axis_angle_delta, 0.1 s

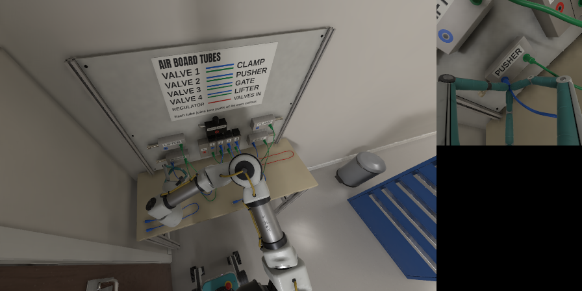R 696 89 115, 95 -8 -30, -31 -24 -92, 5, tips 0 -8 167, 8 5 167, -8 5 168. Base. Head -16 53. Camera 220 -23 864, 57 -17 -80, -28 -96 0

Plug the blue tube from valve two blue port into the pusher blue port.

position: 0.6 0.1 0.3; gripper: 0.3; thumb: 0.0 0.2 0.1; index: 0.0 0.0 0.0; middle: 0.0 -0.1 0.0
head: 0.0 0.1
